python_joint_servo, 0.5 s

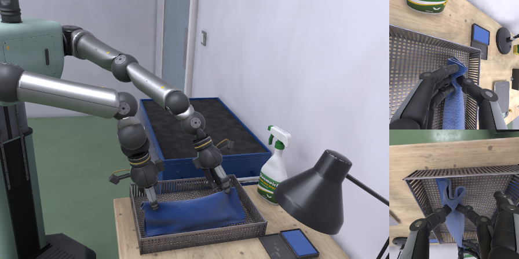R joints 94 12 -108 52 -63 14 -2, 730 -87 100, 19 19 -96, -72 69 -1, 6, tips 0 -15 144, 23 82 143, 0 9 147, -23 89 140. L joints 87 -7 -126 17 -43 12 -87, 874 100 103, 58 -2 -81, 62 -63 46, 8, tips 0 14 144, 23 -1 146, 0 -12 147, -23 -4 146. Torso joints 817. Camera 1201 -774 725, -42 81 -42, 87 49 8
right.servo_j([1.639, 0.213, -1.876, 0.914, -1.097, 0.237, -0.033])
right.gripper.move(0.006)
right.move_thumb(0.000, -0.015, 0.144)
right.move_index(0.023, 0.082, 0.143)
right.move_middle(0.000, 0.009, 0.147)
right.move_ring(-0.023, 0.089, 0.140)
left.servo_j([1.519, -0.120, -2.203, 0.298, -0.742, 0.215, -1.519])
left.gripper.move(0.008)
left.move_thumb(0.000, 0.014, 0.144)
left.move_index(0.023, -0.001, 0.146)
left.move_middle(0.000, -0.012, 0.147)
left.move_ring(-0.023, -0.004, 0.146)
torso.move(0.817)

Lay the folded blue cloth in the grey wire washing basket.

right.servo_j([1.579, 0.206, -1.848, 0.990, -1.077, 0.178, 0.042])
right.gripper.move(0.000)
right.move_thumb(0.000, -0.010, 0.143)
right.move_middle(0.000, 0.000, 0.143)
right.move_ring(-0.023, 0.092, 0.139)
left.servo_j([1.498, -0.103, -2.338, 0.283, -0.744, 0.391, -1.478])
left.gripper.move(0.000)
left.move_thumb(0.000, 0.010, 0.143)
left.move_index(0.023, 0.000, 0.145)
left.move_middle(0.000, -0.008, 0.146)
left.move_ring(-0.023, -0.003, 0.146)
